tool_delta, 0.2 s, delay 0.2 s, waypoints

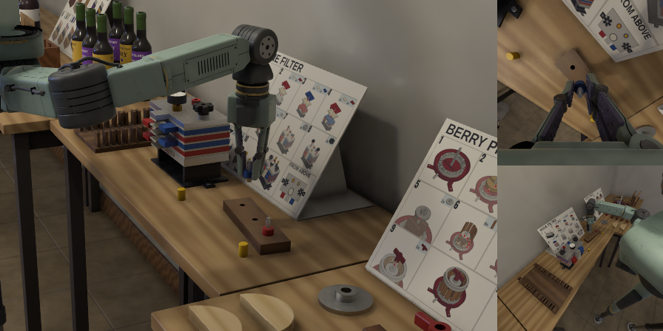R 19 543 1475, 0 100 0, 95 0 -32, 20. Base. Camera 655, 1 34 94, 100 -3 0

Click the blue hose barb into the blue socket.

R586443443501501502480 B500500500
